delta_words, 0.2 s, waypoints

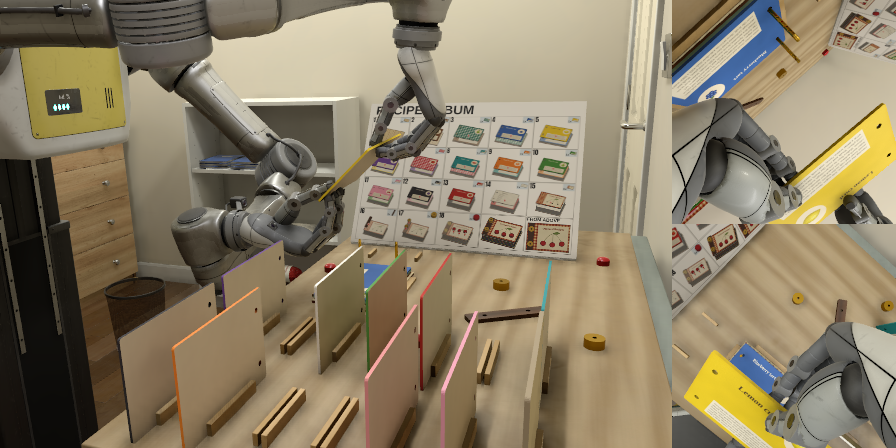R 66 114 904, -65 72 25, 71 69 -15, 2, tips 17 40 135, 26 60 136, 6 58 134, -11 56 132. L -13 187 900, 66 -70 -26, -70 -70 11, 0, tips 17 -42 134, 24 -57 136, 7 -56 134, -11 -52 131. Base. Camera 1198, -1 25 97, 100 4 0

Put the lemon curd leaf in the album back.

R left 10 up 10 near 30 tipnear 2 tipright 6 open 10t499494499i499507499m500507500r500508500 L left 2 down 4 near 2 tipaway 1 tipleft 3t501484495i498512496m499501500r500503499 B500500500
